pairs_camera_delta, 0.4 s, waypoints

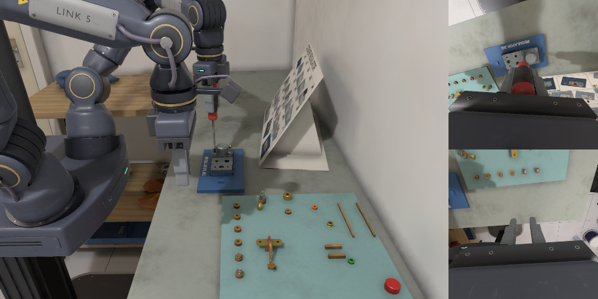R -69 40 574, 4 88 47, -1 47 -88, 24. L -30 -116 887, 4 88 47, 35 -46 82, 29. Base. Camera 1350, -4 -88 -47

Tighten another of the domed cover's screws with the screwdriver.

R: position x=-1 y=-1 z=-1 rotation rx=-0.1 ry=+0.2 rz=+0.0 | L: position x=-1 y=-2 z=-1 rotation rx=-1.8 ry=-41.2 rz=-22.1 grip=-28 | base forward=+0 left=+0 turn_left=+0.0
